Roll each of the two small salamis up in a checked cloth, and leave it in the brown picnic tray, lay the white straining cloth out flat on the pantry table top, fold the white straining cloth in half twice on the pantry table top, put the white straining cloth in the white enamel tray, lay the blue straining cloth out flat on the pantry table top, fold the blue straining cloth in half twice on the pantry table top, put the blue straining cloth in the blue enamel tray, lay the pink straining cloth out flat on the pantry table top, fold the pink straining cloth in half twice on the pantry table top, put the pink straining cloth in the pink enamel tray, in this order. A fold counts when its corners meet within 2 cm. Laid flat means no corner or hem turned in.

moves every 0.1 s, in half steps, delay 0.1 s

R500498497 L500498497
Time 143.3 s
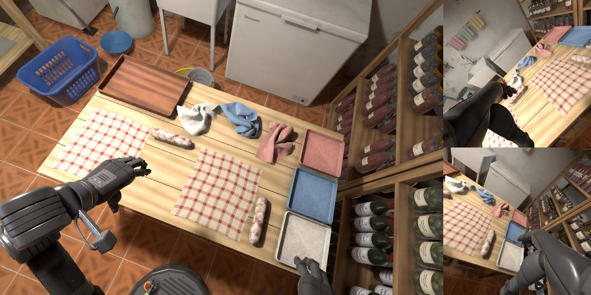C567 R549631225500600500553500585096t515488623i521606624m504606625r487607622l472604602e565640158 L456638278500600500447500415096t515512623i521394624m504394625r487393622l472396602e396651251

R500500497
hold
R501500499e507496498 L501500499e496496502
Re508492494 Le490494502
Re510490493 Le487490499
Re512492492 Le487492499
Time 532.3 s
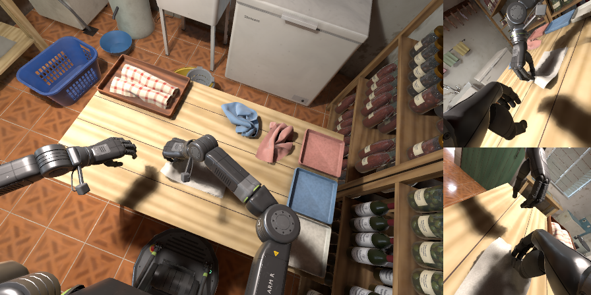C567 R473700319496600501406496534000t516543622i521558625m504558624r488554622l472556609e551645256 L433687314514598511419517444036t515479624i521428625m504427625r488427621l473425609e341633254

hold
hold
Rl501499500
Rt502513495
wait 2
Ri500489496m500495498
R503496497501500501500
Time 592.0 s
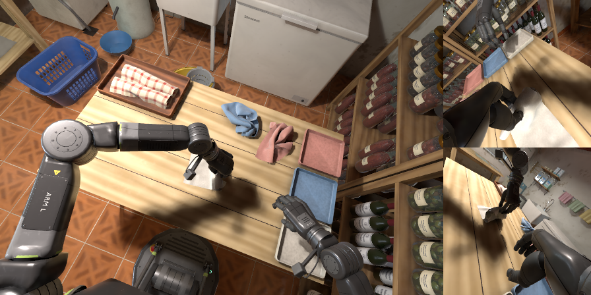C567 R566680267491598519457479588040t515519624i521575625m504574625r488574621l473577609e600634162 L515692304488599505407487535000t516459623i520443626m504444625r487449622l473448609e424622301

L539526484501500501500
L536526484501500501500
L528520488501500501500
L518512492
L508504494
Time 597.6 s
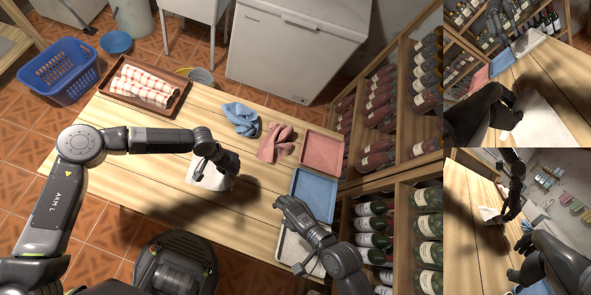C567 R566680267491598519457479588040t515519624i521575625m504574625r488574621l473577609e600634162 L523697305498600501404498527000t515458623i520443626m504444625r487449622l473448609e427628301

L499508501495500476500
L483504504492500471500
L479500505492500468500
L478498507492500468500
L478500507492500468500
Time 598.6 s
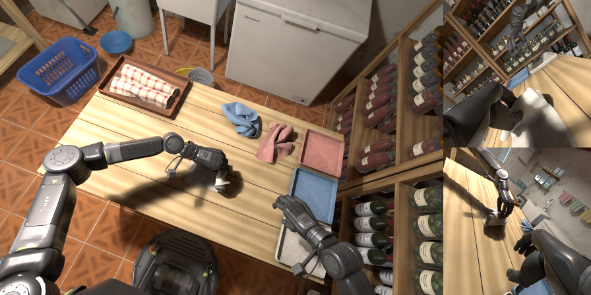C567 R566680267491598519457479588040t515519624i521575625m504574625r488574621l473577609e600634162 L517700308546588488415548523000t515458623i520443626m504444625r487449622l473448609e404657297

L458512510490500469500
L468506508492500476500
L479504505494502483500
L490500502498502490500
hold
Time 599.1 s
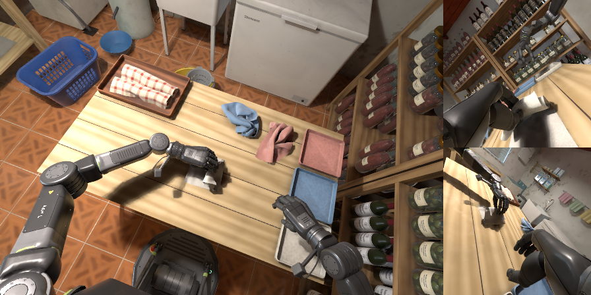C567 R566680267491598519457479588040t515519624i521575625m504574625r488574621l473577609e600634162 L510701310564575483428566520000t515458623i520443626m504444625r487449622l473448609e396671290

hold
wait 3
L496500499t502484493i500513495
L494504500t501492496i501507497m500501498r500496500l498495500
L493504502t500507500i501495499m500492500r500489500l498486501e498512493
L493504502t499518502i500487500m500486500r500485500l499483500e500516492
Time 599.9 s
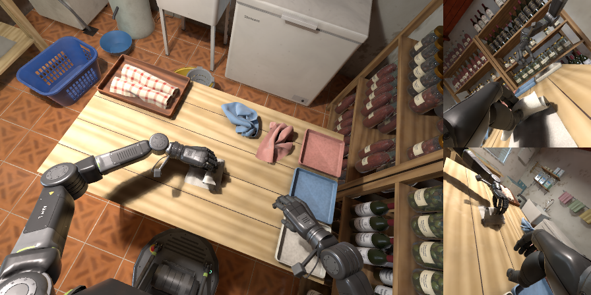C567 R566680267491598519457479588040t515519624i521575625m504574625r488574621l473577609e600634162 L509702310564575483428566520000t516458623i521443626m504444625r487448622l473447609e396672289

Lt499520502i500485500m500486500r500483500e498510493
Li500490500m500491500r500490500l501492499
Lt500506500r500494500l501494500
Lt500501500
Ll500498500
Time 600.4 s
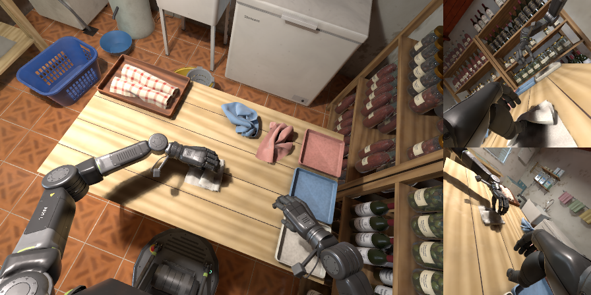C567 R566680267491598519457479588040t515519624i521575625m504574625r488574621l473577609e600634162 L509702311564575483428566520034t515478624i521428625m504428625r487429622l472428609e396674288

hold
L494496500500500503500t500506500i500494500m500494500r500494500l500494500
L487490502502500507500t500511500i500489500m500489500r500488500l501492500
L479482505505498513500t500516500i500484500m500484500r500484499l501487500
L475476507505498518500t500513500r500487499
L480474504505500521500i500493500
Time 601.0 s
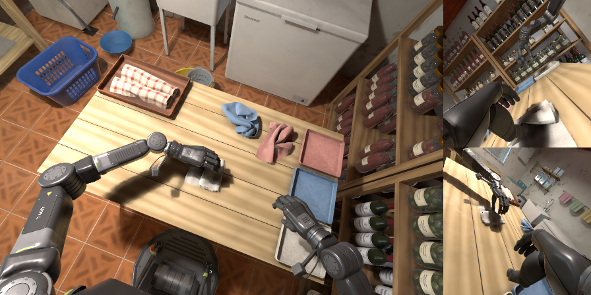C567 R566680267491598519457479588040t515519624i521575625m504574625r488574621l473577609e600634162 L507701311561578484425563521055t515488624i521418625m504418625r487417622l473417610e394671289

L490474502507500525500l499496499
L501474499507500528500
L507474498507500531500
L510476495508500532500
L511476497510500531500e531426526
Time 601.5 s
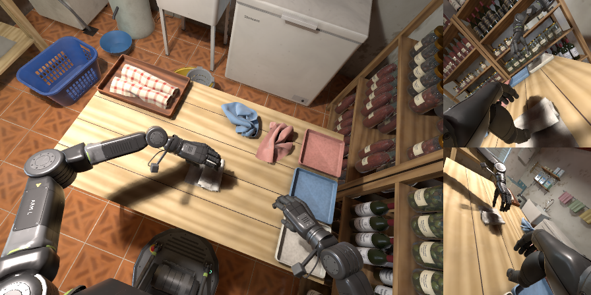C567 R566680267491598519457479588040t515519624i521575625m504574625r488574621l473577609e600634162 L505696312541590489413543523069t515496624i521411625m504411625r487410621l472409609e394656295

L510476495508498529500
L508476497508498529500
L510478495508500532500
L511476497508500532500
L511478497508498527500
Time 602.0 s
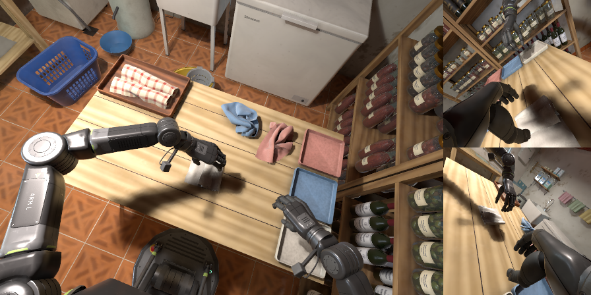C567 R566680267491598519457479588040t515519624i521575625m504574625r488574621l473577609e600634162 L507691311515599496404515525069t515496624i521411625m504411625r487410621l472409609e403639301

L506484497505498518500
L500490497503500511500
hold
L497496500
hold
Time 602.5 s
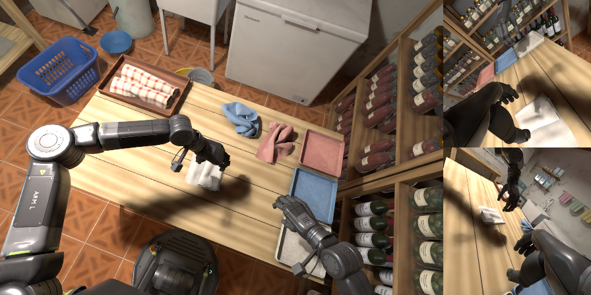C567 R566680267491598519457479588040t515519624i521575625m504574625r488574621l473577609e600634162 L508687311499600500403499525069t515496624i521411625m504411625r487410621l472409609e410632302

hold
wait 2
L497510497t500502500i500498500m500497500r500498500l500498499
L497520497500500497500
L498532496498498496500
L498538496498498493500e497520500
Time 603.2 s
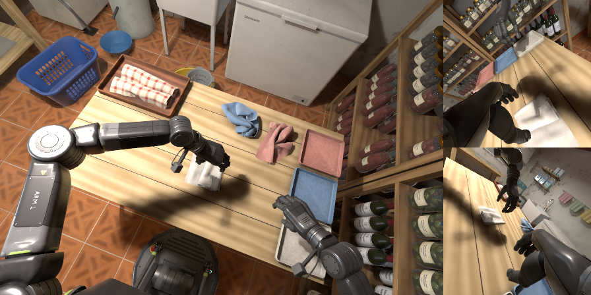C567 R566680267491598519457479588040t515519624i521575625m504574625r488574621l473577609e600634162 L508690311500600500403500525072t515497624i521410625m504409625r487409621l473409609e410633302

L497542494
L497542494500500494500
L500542494498500493500
L498542496498498493500
L498542496500498494500
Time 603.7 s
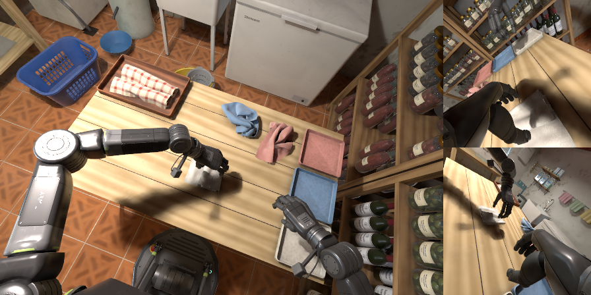C567 R566680267491598519457479588040t515519624i521575625m504574625r488574621l473577609e600634162 L508700310505600499403505524073t515498624i521409625m504409625r487408621l473410609e409640301

L498540496
L500532497500500497500
L499520499
L497508500
hold
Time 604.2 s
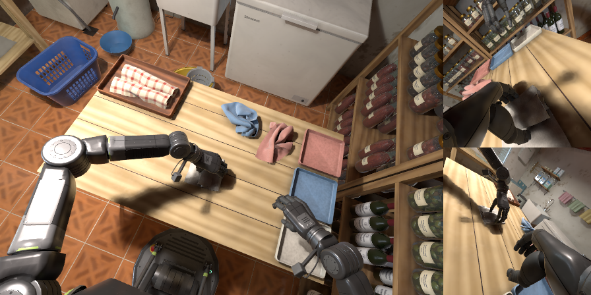C567 R566680267491598519457479588040t515519624i521575625m504574625r488574621l473577609e600634162 L509710309508600498403508523073t515498624i521409625m504409625r487408621l473410609e409646301

hold
hold
L499500499500500506500
L497502500502500510500
L497502500503500508500
hold
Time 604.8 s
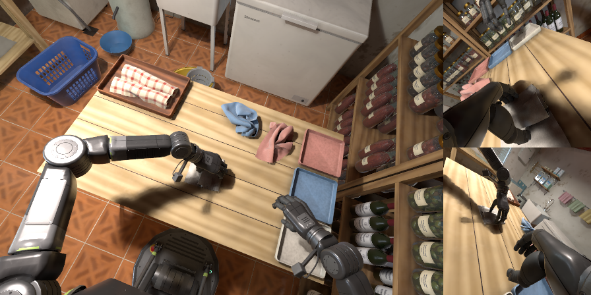C567 R566680267491598519457479588040t515519624i521575625m504574625r488574621l473577609e600634162 L509710309505600499403505523073t515498624i521409625m504408625r487408621l473410609e410645301

hold
hold
Lt500494500i500506500m500506500r500506500l499504500
Lt500489500m500511500l499504500
Lt500495500i500506500m500506500r500506500l499503500
L499498499499500499500t500496500i500506500m500505500r500506500l499499499
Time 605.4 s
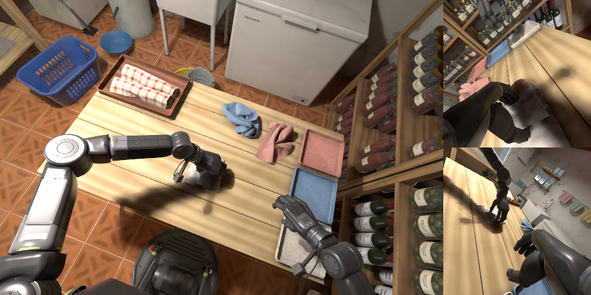C567 R566680267491598519457479588040t515519624i521575625m504574625r488574621l473577609e600634162 L508711309503600500403503523068t515495624i521412625m504411625r487411621l473414610e411645301

Lt500498500i500503500m500501500r500507500l499499498
Lt501489499i500506500m500503500r500506500l499502498
Lt501480498i500509500m500505500r500505500l500504498
Lt502478497i499512499m500507499r500504500l500504499
Lt501486498m500508499r500506500l500505500
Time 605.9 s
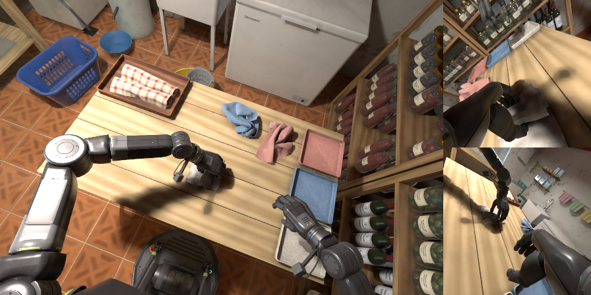C567 R566680267491598519457479588040t515519624i521575625m504574625r488574621l473577609e600634162 L508711309503600499403503523045t515481624i521422625m504419625r487421621l473420609e411645301

Lt500496499i500506499m500507499r500508500l500507500
Lt499502501m500505500r500508500l500508500
Lt499504501i500501500r500506500l500506500
Lm500502501r500504500l500504500
Lt500503501i500500501r500503500l500503500
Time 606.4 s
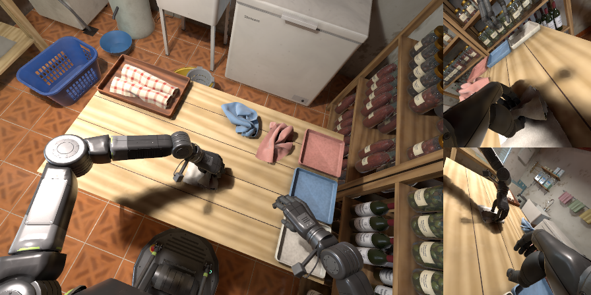C567 R566680267491598519457479588040t515519624i521575625m504574625r488574621l473577609e600634162 L509711309503600499403504523026t516471623i521431624m504429624r487431621l473429609e411645301

Lt500503501
Lm500501500r500502500l500502500
Li500501500r500502500l500502500
Lm500501500
hold
Lt500501500r500501500
L494498500500500497500t500502500i500499500r500499500l500499500
L492498500500500494500t500504500i500497500m500497500r500495500l500494500
L489498500500500494500t500505500i500495500m500495500r500491500l500490500
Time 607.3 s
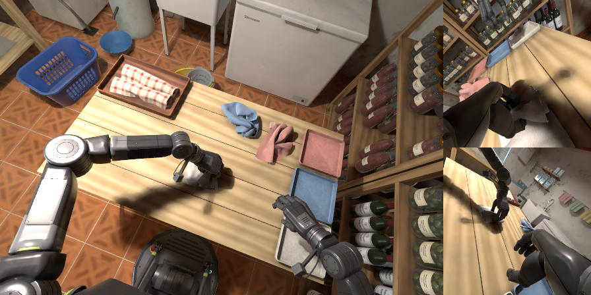C567 R566680267491598519457479588040t515519624i521575625m504574625r488574621l473577609e600634162 L508711309504600499403504523029t515475624i521431625m504431625r487435621l473434609e410645301

L489496500500500494500r500491500
L492496500498500496500i500497500e492496500
Lr500498500e497496500
hold
hold
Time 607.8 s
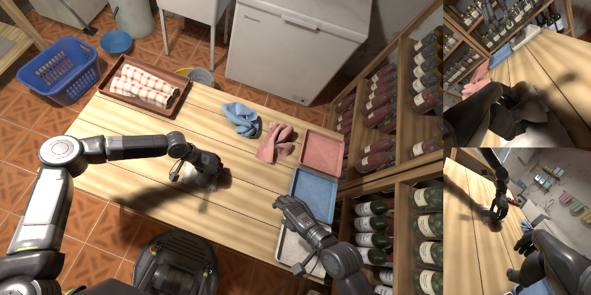C567 R566680267491598519457479588040t515519624i521575625m504574625r488574621l473577609e600634162 L507710310508600498403508523039t515480624i521426625m504426625r487425622l473424609e407646300

hold
hold
Lt500496500i500504500m500504500r500504500l500504500
Lr500505500l500505500
Li500504500m500505500r500505500l500505500
Lt500497500i500504500m500504500r500503500
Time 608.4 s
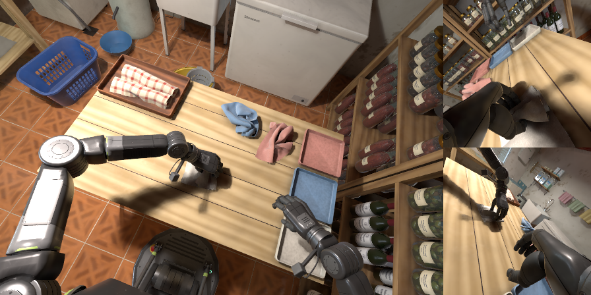C567 R566680267491598519457479588040t515519624i521575625m504574625r488574621l473577609e600634162 L507710310508600498403508523033t515477624i521429625m504429625r487429622l473428609e407646300

Lt500495500i500502500m500501500r500504500l500504500
L499500499t501487497i500506499m500503499r500504500
Lt502480494i500510497m500505498r500505500l500504500
Lt501484496i500509498l500503500
Lt500494499i500504499m500503500r500503500l500503500
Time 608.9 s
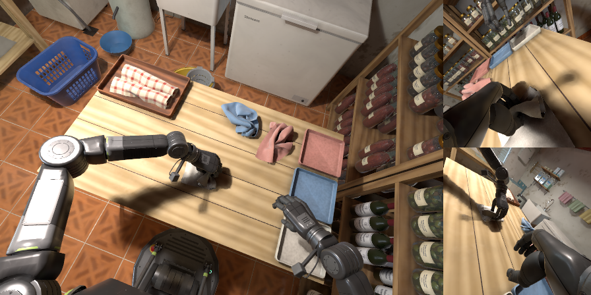C567 R566680267491598519457479588040t515519624i521575625m504574625r488574621l473577609e600634162 L507711310508600498403508523011t517462621i521437624m504435624r487435622l473433609e407646300

L497498500t499502502i500501501r500503500l500503500
Lt499505502r500503500l500503500
Lt499505502i500501501r500503500l500503500
Lt499504501r500503500l500503500
Lt499503501m500501501
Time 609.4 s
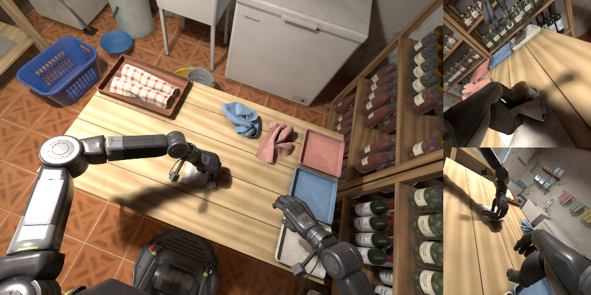C567 R566680267491598519457479588040t515519624i521575625m504574625r488574621l473577609e600634162 L507710310508600498403508523013t516465623i521438625m504436624r487439622l473437609e407646300

Lr500502500l499502500
Lt500502501i500499500
Lm500501500r500502500
Ll500501500
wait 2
L494498500498500490500i500501500
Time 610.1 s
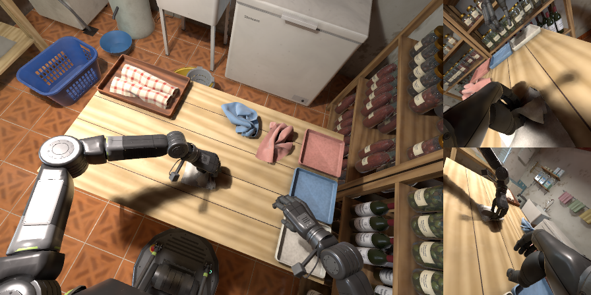C567 R566680267491598519457479588040t515519624i521575625m504574625r488574621l473577609e600634162 L507710310508600498403508523016t515469624i521437625m504438625r487442622l472440609e407646300

L492496500495500479500i500500501r500499500l500498500
L487496502495500473500m500499500r500496500l500495500
L487494502493500475500t500501500r500495500l500495500
L492496500496500483500
hold
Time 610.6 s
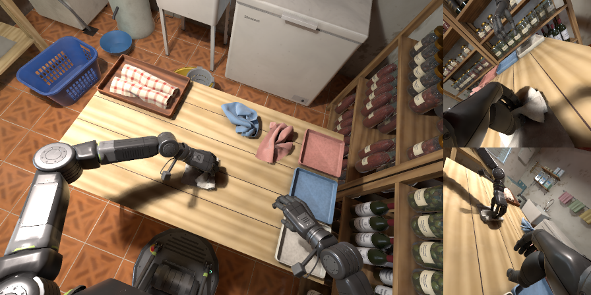C567 R566680267491598519457479588040t515519624i521575625m504574625r488574621l473577609e600634162 L505710310525597494406526522017t515469624i521437626m504437625r487438622l472436609e400653298

hold
hold
L497498500
L492498500502500507500t500505500i500494499m500494500r500494500l500494500
L487496502504500520500t500511500i500489499m500489500r500489500l500489500
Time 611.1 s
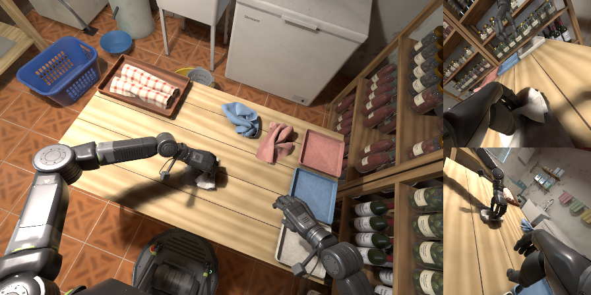C567 R566680267491598519457479588040t515519624i521575625m504574625r488574621l473577609e600634162 L506710310526596494406526522017t515470624i521437626m504437625r487437622l472435609e399654297

L482494502507500528500t500516500i500484499m500484500r501486500l500487500
L478492504508500532500t500518500i500483500m500483500r501484500l500483500e523440516
L473492505507500534500t500517500i500484500m500484500r500483500l501486500
L472488507508500535500
L473486505507500534500
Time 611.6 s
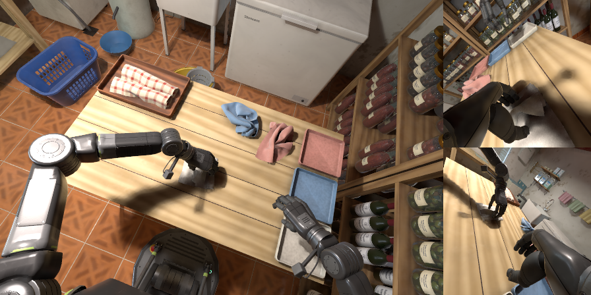C567 R566680267491598519457479588040t515519624i521575625m504574625r488574621l473577609e600634162 L500709311500600500403500523063t515492624i521414625m504414625r488413622l473412609e403643300

L476484505507500531500l499497499
L478484504508500527500
L479486505506500520500
L480490504502500513500
L476494505
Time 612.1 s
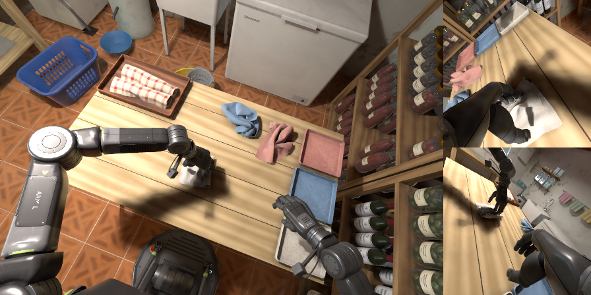C567 R566680267491598519457479588040t515519624i521575625m504574625r488574621l473577609e600634162 L493706313477597506405477522070t515496624i521411625m504411625r487410622l473410609e409634302

L472496504
L469498504e477492498
L469500504
L470502505
R499496499 L470502505
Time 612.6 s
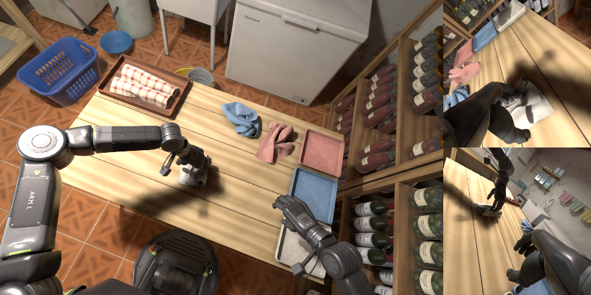C567 R566680267491598519457479588040t515519624i521575625m504574625r488574621l473577609e600634162 L487705314476597506406475522070t515496624i521411625m504411625r487410622l473410609e404632301

L470502505
L478500504
hold
hold
hold
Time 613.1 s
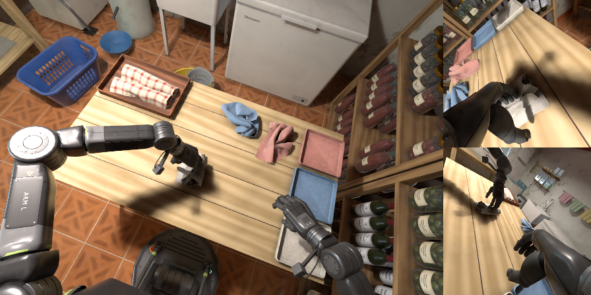C567 R566680267491598519457479588040t515519624i521575625m504574625r488574621l473577609e600634162 L482706315476597505406475522070t515496624i521411625m504411625r487410622l473410609e400633300

L500504500497500486500t500494500i500507500m500506500r500505500l500505500
L503508500495500470500t500488500i500513500m500511500r500510500l500511500
L501512499491500462500t500487500m500512500r500511500l500510500
L501510499490500461500t500496500i500502500m500501500l500504499
L499510499491500462500t501490499i500504500m500502500r500507500l499503499
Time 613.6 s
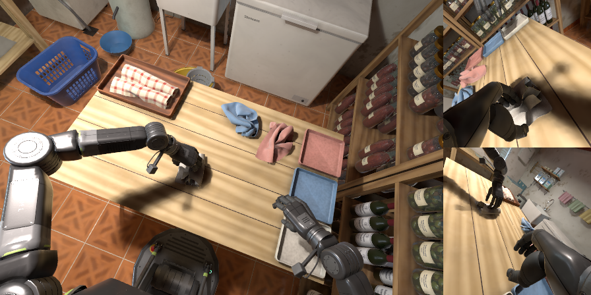C567 R566680267491598519457479588040t515519624i521575625m504574625r488574621l473577609e600634162 L484708315495600501403495523047t515485624i521423625m504422625r487420622l473421610e393639299

L496508502493500466500t500498500i500502500m500503500r500503500l500501500
L494506500496500478500t500496500i500503500m500503500r500505499l500504500e475526485
Lt500489498i500508499m500505499r500506499l500505500
Lt500501500i500500501m500501500r500499500l500499500
Li500498500r500497500
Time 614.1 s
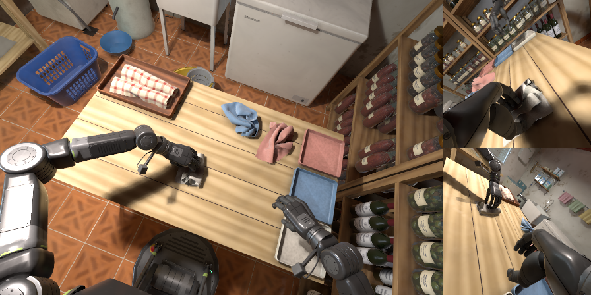C567 R566679267491598519457479588040t515519624i521575625m504574625r488574621l473577609e600634162 L484709315515599497404516523039t515479624i521426625m504424625r487426621l473425609e386647295

hold
hold
L504498498500500503500t500504500i500497500m500497500r500497500l500497500
L511498497502500507500t500509500i500492500m500491500r500492500l500492500
L515498495503500508500t500514500i500487500m500486500r500487500l500490500
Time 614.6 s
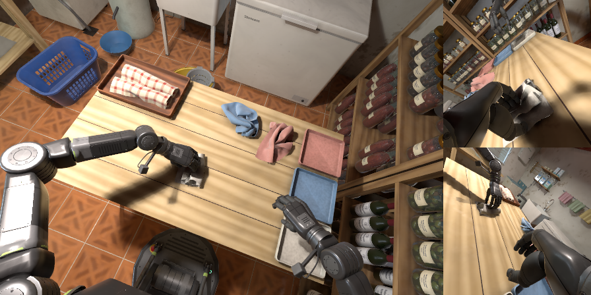C567 R566680267491598519457479588040t515519624i521575625m504574625r488574621l473577609e600634162 L485710315514599497404514523045t515483624i521423625m504423625r487422621l473420609e386647295

L515498495502500507500t500517500i500483500m500483500r500483500l500488498
L515500495502500507500t500515500i500486500m500486500r500486500l500491497
L514500497l500492497
L511498497500500503500
L506498497500500503500l499495498
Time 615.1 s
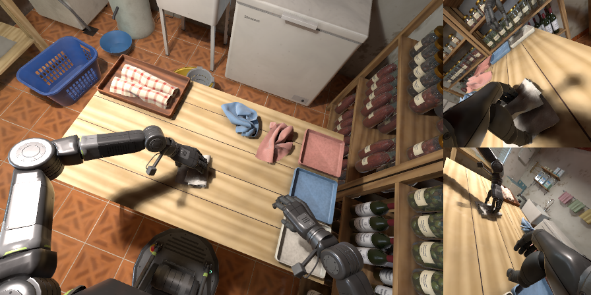C567 R566680267491598519457479588040t515519624i521575625m504574625r488574621l473577609e600634162 L489710314508600498403508523085t515503624i521403625m504403625r487403622l473406607e392645297

hold
hold
L499498499
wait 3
L503496497502500507500t500493500i500506500m500506500r500506500l500505502
L507494495505500515500t500488500i500512500m500512500r500511500l500510504
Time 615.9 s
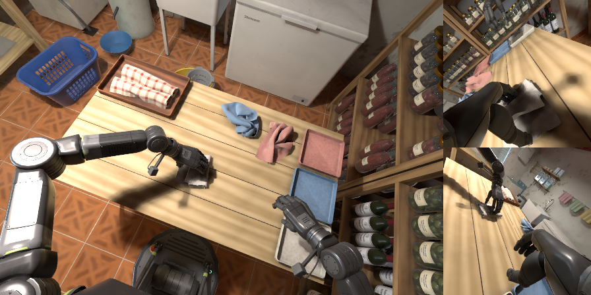C567 R566680267491598519457479588040t515519624i521575625m504574625r488574621l473577609e600634162 L490710314506600498403507523086t515504624i521403625m504403625r487403622l472402606e393644298

L513492495507500525500t500491500i500508500m500508500r500507500l500508503
L515492495507500531500t500491500i500505500m500502500r500506500l500506502e560452517
L517490494508500532500t500498500i500502500m500502500r500502500l500502500e566454514
L515490495508498532500t500496500i500503500m500502500r500506500l500503499e567460510
L514490491505488524500t500489500i500507500m500505500r500506500l500503499e550468505
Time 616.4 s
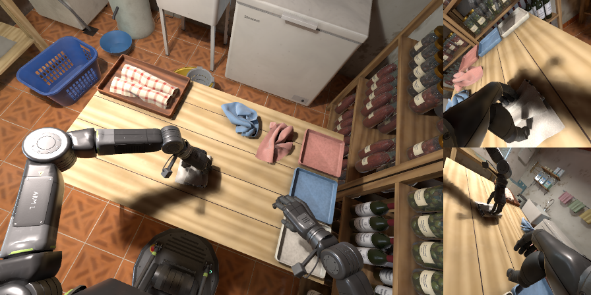C567 R566680267491598519457479588040t515519624i521575625m504574625r488574621l473577609e600634162 L493708313483598504404482523063t515491624i521414625m504412625r487413622l473415610e404636301

L512494487502478513500t500499500i500501500m501500500r500502500l500499499e533476503
L511496483502472504500t500502500m500501500r500499500
L511498480501468501500
L512498481501466499500i500499500
L513500480501466499500r500499500
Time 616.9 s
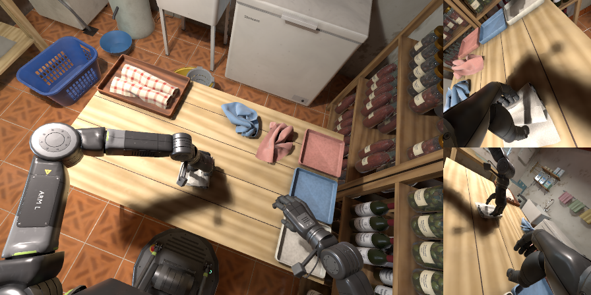C567 R566680267491598519457479588040t515519624i521575625m504574625r488574621l473577609e600634162 L496707309473596501404473501059t515490624i521416625m504415625r487416622l473414609e412629302

L512498481500466500500
L511498480499466499500
L511498480499466499500e517484499
L511498480500466500500
L511498483501466501500i500499500
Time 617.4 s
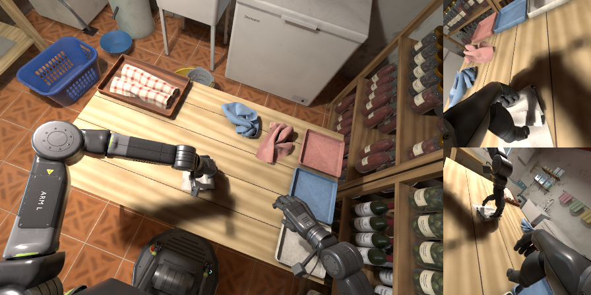C567 R566680267491598519457479588040t515519624i521575625m504574625r488574621l473577609e600634162 L500708304475596493408474472059t515490624i521416625m504415625r487415622l473413609e415626302

L512496481501466499500
L513500482501466499500
L515500481500466500500
L516500482500466500500
L516498482500466500500
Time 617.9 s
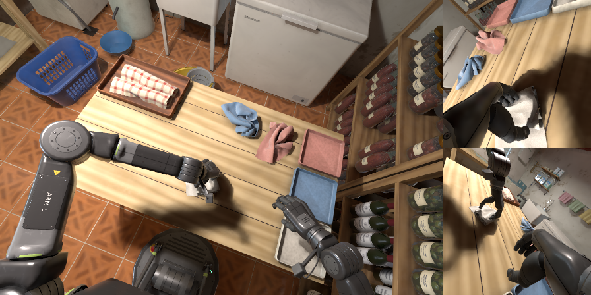C567 R566680267491598519457479588040t515519624i521575625m504574625r488574621l473577609e600635162 L504708299478597486420474446060t515490624i521416625m504415625r487415622l473413609e421624301

L516498482500466500500e531494496
L516498482500466500500e535492494
L516498482500466500500
L516502482500466500500
L515500484500466500500
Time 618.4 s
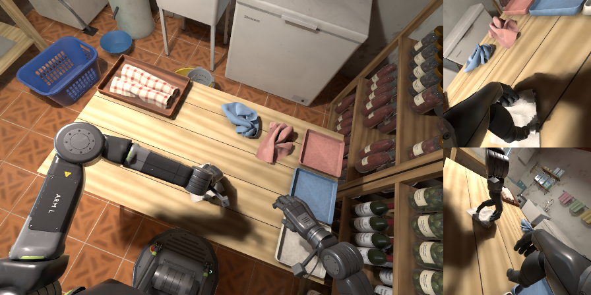C567 R566680267491598519457479588040t515519624i521575625m504574625r488574621l473577609e600633162 L509708295483597480440474424060t515490624i521416625m504415625r487415622l473413609e429623300

L514498485501468499500
L512498487501474499500
L507498490500482500500
L503498494
hold
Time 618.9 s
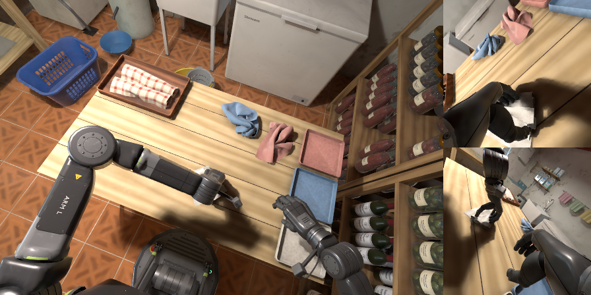C567 R566680267491598519457479588040t515519624i521575625m504574625r488574621l473577609e600633162 L512708292488597477459474413060t515490624i521415625m504415625r487415622l473413609e435624299

hold
L497486500t500497500i500503500m500503500r500503500l500502500
L497476500t500495500m500501500r500506500l500505500
L493476502504510496500t501487499i500507500m500503500l500505500
L490484505507520493500t501479497i500511499m500505499r500505500l499504500
L486490509509528490500t499500500i500501500m500501500r500501500l499500500e466488507
